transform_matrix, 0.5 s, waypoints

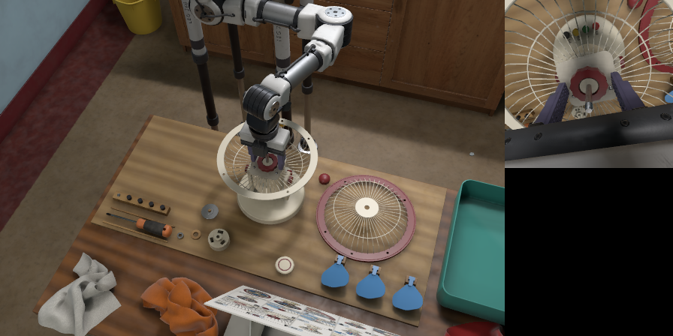R 617 294 178, 0 0 -100, 3 100 0, 63. Base. Camera 1325 622 1297, -50 -26 -83, -35 93 -8
matrix: -0.999 0.034 -0.004 0.617 0.034 0.999 0.000 0.294 0.004 0.000 -1.000 0.178; gripper: 0.063
base: 0.000 0.000 0.000

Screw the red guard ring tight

matrix: -0.634 -0.773 -0.002 0.618 -0.773 0.634 -0.004 0.295 0.004 -0.001 -1.000 0.178
